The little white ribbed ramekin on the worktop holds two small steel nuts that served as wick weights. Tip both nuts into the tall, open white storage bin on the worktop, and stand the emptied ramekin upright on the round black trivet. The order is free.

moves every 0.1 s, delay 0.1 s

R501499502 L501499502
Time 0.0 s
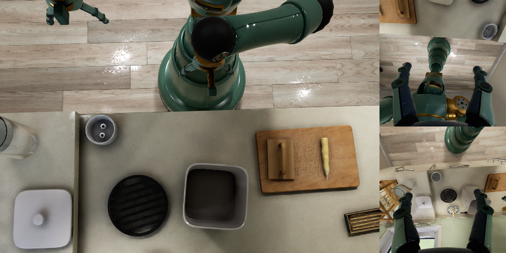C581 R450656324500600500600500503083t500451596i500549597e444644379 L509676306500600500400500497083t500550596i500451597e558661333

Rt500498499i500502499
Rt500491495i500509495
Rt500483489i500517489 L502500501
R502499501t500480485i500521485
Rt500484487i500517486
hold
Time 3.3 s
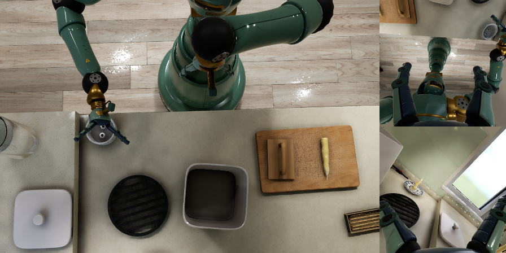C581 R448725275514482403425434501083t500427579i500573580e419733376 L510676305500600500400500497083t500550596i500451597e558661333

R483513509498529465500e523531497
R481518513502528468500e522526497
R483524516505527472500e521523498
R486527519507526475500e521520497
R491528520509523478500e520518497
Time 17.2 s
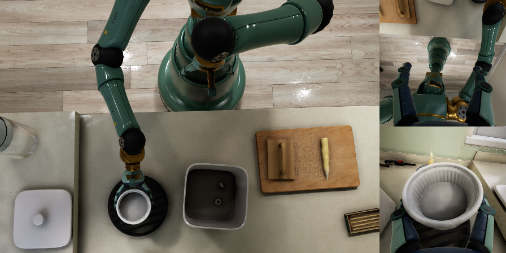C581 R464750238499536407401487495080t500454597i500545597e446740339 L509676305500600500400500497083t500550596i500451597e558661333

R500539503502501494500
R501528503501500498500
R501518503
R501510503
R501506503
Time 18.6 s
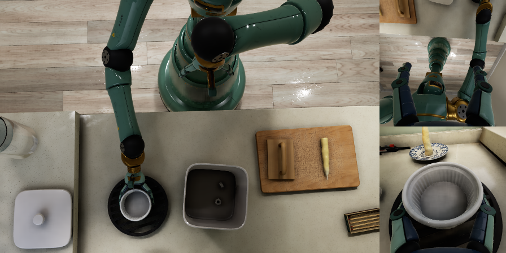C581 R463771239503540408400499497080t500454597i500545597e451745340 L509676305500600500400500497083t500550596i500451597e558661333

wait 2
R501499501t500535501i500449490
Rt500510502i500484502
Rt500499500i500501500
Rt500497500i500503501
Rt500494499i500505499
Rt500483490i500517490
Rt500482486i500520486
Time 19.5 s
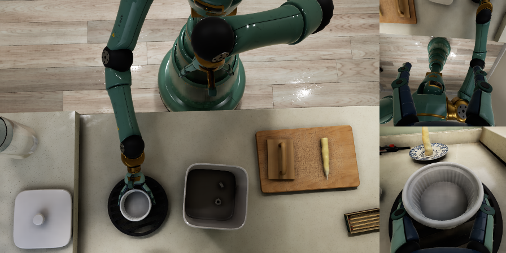C581 R463771239503540408400500497083t500449596i500550597e451744340 L509676305500600500400500497083t500550596i500451597e558661334

Rt500487489i500514490
Rt500497497i500505496
hold
R502497503t500503502
R502492509
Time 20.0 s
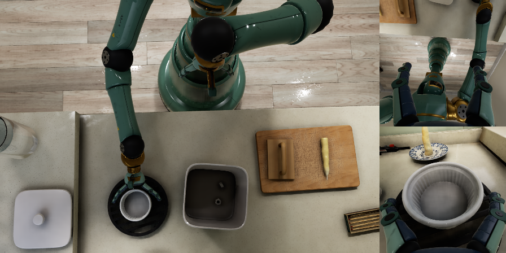C581 R463771239503540408400500497083t500434585i500564587e451744340 L509676305500600500400500497083t500550596i500451597e558661333

R502484515t500501501
R501474522
R500467528
R498464530
R498466528e477491514
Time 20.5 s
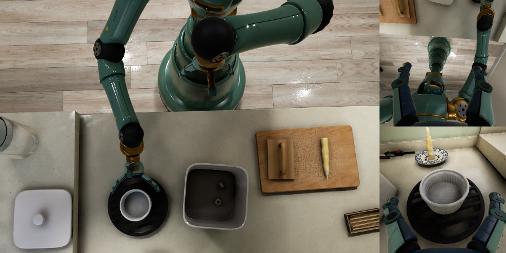C581 R463761247503540408400500497083t500435587i500564587e444746348 L509676305500600500400500497083t500550596i500451597e558661334

R500473521
R502481514
R502489507
hold
hold
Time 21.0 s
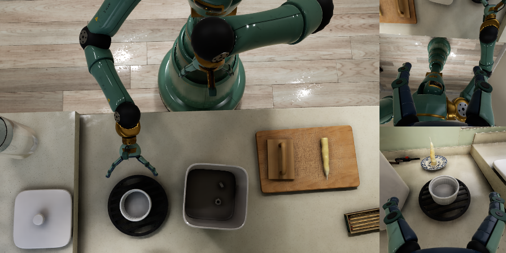C581 R463749256503540408400500497083t500436587i500564587e436743353 L509676305500600500400500497083t500550596i500451597e558661333

hold
hold
hold
R500499501
hold
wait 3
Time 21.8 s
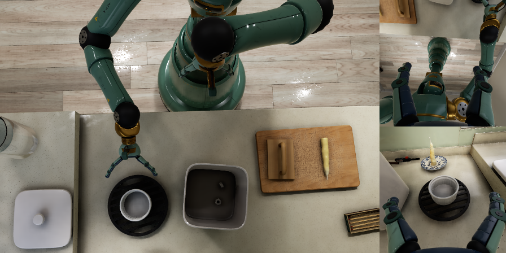C581 R462749256503540408400500497083t500436587i500564587e436743353 L509676305500600500400500497083t500550596i500451597e558661333

hold
hold
hold
hold
hold
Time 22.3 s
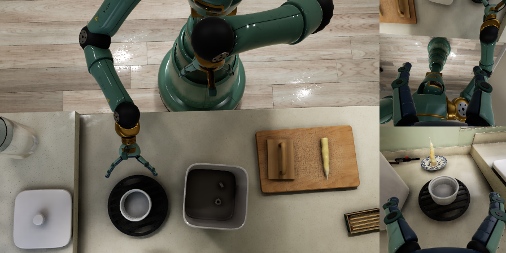C581 R462749256503540408400500497083t500436587i500564587e436743353 L509676305500600500400500497083t500550596i500451597e558661333

done
